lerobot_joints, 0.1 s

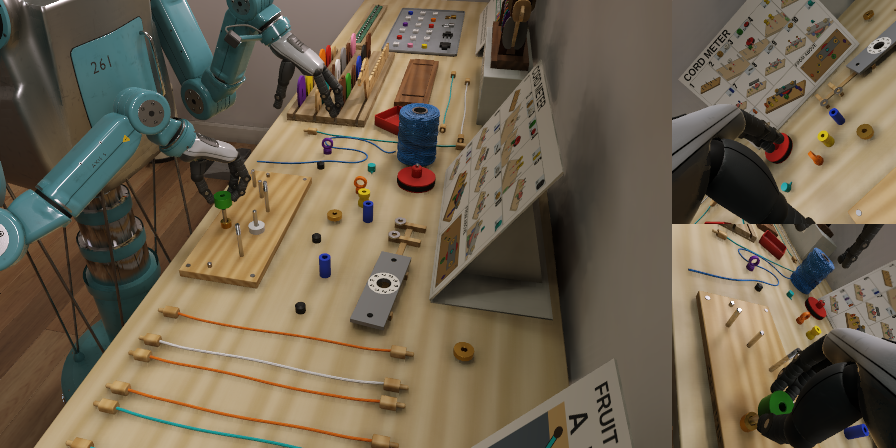R joints 24 30 -48 134 25 -82 19, 343 -59 84, 1 0 -100, 70 71 1, 23, tips 16 27 124, 21 64 125, 4 66 125. L joints 25 -4 -17 132 -10 -115 11, 436 142 181, 0 0 -100, -100 0 0, 96, tips 15 12 123, 21 -106 124, 4 -106 125. Torso joints 325. Base. Camera 814 -808 643, -26 77 -59, 95 31 -1
{"right_j1.pos": 24.2, "right_j2.pos": 30.3, "right_j3.pos": -48.5, "right_j4.pos": 134.0, "right_j5.pos": 25.3, "right_j6.pos": -82.0, "right_j7.pos": 18.7, "right_grip.pos": 24, "right_thumb_x.pos": 15.9, "right_thumb_y.pos": 26.9, "right_thumb_z.pos": 124.3, "right_index_x.pos": 20.8, "right_index_y.pos": 63.8, "right_index_z.pos": 125.2, "right_middle_x.pos": 4.0, "right_middle_y.pos": 66.0, "right_middle_z.pos": 125.5, "left_j1.pos": 24.7, "left_j2.pos": -4.0, "left_j3.pos": -17.0, "left_j4.pos": 132.2, "left_j5.pos": -9.9, "left_j6.pos": -114.9, "left_j7.pos": 10.8, "left_grip.pos": 100, "left_thumb_x.pos": 15.1, "left_thumb_y.pos": 12.0, "left_thumb_z.pos": 123.1, "left_index_x.pos": 21.2, "left_index_y.pos": -105.7, "left_index_z.pos": 124.2, "left_middle_x.pos": 4.1, "left_middle_y.pos": -106.2, "left_middle_z.pos": 125.3, "t1.pos": 324.8, "forward.pos": 0.0, "left.pos": 0.0, "turn_left.pos": 0.0}

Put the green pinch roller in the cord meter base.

{"right_j1.pos": 23.6, "right_j2.pos": 30.5, "right_j3.pos": -48.8, "right_j4.pos": 133.4, "right_j5.pos": 24.8, "right_j6.pos": -81.0, "right_j7.pos": 18.4, "right_grip.pos": 8, "right_thumb_x.pos": 16.8, "right_thumb_y.pos": 36.6, "right_thumb_z.pos": 122.3, "right_index_x.pos": 21.0, "right_index_y.pos": 57.8, "right_index_z.pos": 123.2, "right_middle_x.pos": 4.2, "right_middle_y.pos": 61.7, "right_middle_z.pos": 124.2, "left_j1.pos": 24.7, "left_j2.pos": -4.0, "left_j3.pos": -17.0, "left_j4.pos": 132.2, "left_j5.pos": -9.9, "left_j6.pos": -114.9, "left_j7.pos": 10.8, "left_grip.pos": 100, "left_thumb_x.pos": 15.1, "left_thumb_y.pos": 12.0, "left_thumb_z.pos": 123.1, "left_index_x.pos": 21.2, "left_index_y.pos": -105.7, "left_index_z.pos": 124.2, "left_middle_x.pos": 4.1, "left_middle_y.pos": -106.2, "left_middle_z.pos": 125.3, "t1.pos": 324.8, "forward.pos": 0.1, "left.pos": 0.0, "turn_left.pos": 0.0}
